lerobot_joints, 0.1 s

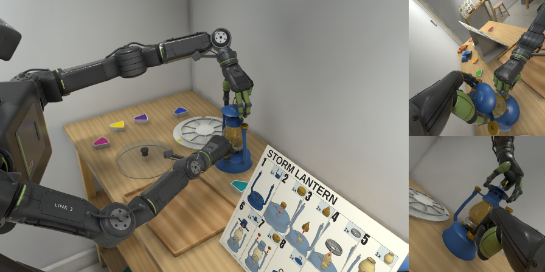R joints 56 -4 -66 57 -163 10 -149, 619 215 68, 46 52 -72, 48 53 70, 0, tips 21 44 81, 17 49 125, 6 44 74, -10 40 66, -22 38 60. L joints 96 25 -78 25 113 -84 -63, 655 255 210, 1 -1 -100, -44 90 -2, 79, tips 16 1 125, 24 -94 126, 6 -93 126, -10 -43 56, -22 -42 50. Torso joints 362. Base. Camera 483 -962 870, 5 85 -53, 100 -7 -2
{"right_j1.pos": 55.5, "right_j2.pos": -3.8, "right_j3.pos": -66.4, "right_j4.pos": 57.2, "right_j5.pos": -163.0, "right_j6.pos": 10.0, "right_j7.pos": -148.7, "right_grip.pos": 0, "right_thumb_x.pos": 21.1, "right_thumb_y.pos": 43.7, "right_thumb_z.pos": 80.6, "right_index_x.pos": 16.9, "right_index_y.pos": 49.2, "right_index_z.pos": 125.0, "right_middle_x.pos": 5.7, "right_middle_y.pos": 43.9, "right_middle_z.pos": 74.2, "right_ring_x.pos": -10.1, "right_ring_y.pos": 40.3, "right_ring_z.pos": 66.2, "right_little_x.pos": -22.1, "right_little_y.pos": 38.5, "right_little_z.pos": 59.8, "left_j1.pos": 95.6, "left_j2.pos": 25.1, "left_j3.pos": -77.9, "left_j4.pos": 25.2, "left_j5.pos": 112.8, "left_j6.pos": -83.6, "left_j7.pos": -63.1, "left_grip.pos": 82, "left_thumb_x.pos": 15.7, "left_thumb_y.pos": 0.8, "left_thumb_z.pos": 124.6, "left_index_x.pos": 23.6, "left_index_y.pos": -93.6, "left_index_z.pos": 126.4, "left_middle_x.pos": 5.8, "left_middle_y.pos": -92.6, "left_middle_z.pos": 125.6, "left_ring_x.pos": -10.2, "left_ring_y.pos": -42.9, "left_ring_z.pos": 56.2, "left_little_x.pos": -21.9, "left_little_y.pos": -42.2, "left_little_z.pos": 50.5, "t1.pos": 362.1, "forward.pos": 0.0, "left.pos": 0.0, "turn_left.pos": 0.0}

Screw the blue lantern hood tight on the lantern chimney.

{"right_j1.pos": 55.2, "right_j2.pos": -4.3, "right_j3.pos": -67.1, "right_j4.pos": 55.0, "right_j5.pos": -162.8, "right_j6.pos": 9.6, "right_j7.pos": -148.8, "right_grip.pos": 0, "right_thumb_x.pos": 21.1, "right_thumb_y.pos": 43.9, "right_thumb_z.pos": 80.6, "right_index_x.pos": 19.9, "right_index_y.pos": 34.2, "right_index_z.pos": 118.3, "right_middle_x.pos": 5.7, "right_middle_y.pos": 43.9, "right_middle_z.pos": 74.2, "right_ring_x.pos": -10.3, "right_ring_y.pos": 39.5, "right_ring_z.pos": 66.5, "right_little_x.pos": -21.8, "right_little_y.pos": 39.1, "right_little_z.pos": 60.3, "left_j1.pos": 96.1, "left_j2.pos": 23.7, "left_j3.pos": -78.3, "left_j4.pos": 23.0, "left_j5.pos": 112.4, "left_j6.pos": -84.4, "left_j7.pos": -63.7, "left_grip.pos": 88, "left_thumb_x.pos": 15.7, "left_thumb_y.pos": 3.8, "left_thumb_z.pos": 124.6, "left_index_x.pos": 23.6, "left_index_y.pos": -97.6, "left_index_z.pos": 126.4, "left_middle_x.pos": 5.8, "left_middle_y.pos": -97.6, "left_middle_z.pos": 125.6, "left_ring_x.pos": -10.6, "left_ring_y.pos": -42.6, "left_ring_z.pos": 55.8, "left_little_x.pos": -21.5, "left_little_y.pos": -42.2, "left_little_z.pos": 50.4, "t1.pos": 361.7, "forward.pos": 0.0, "left.pos": 0.1, "turn_left.pos": 0.0}
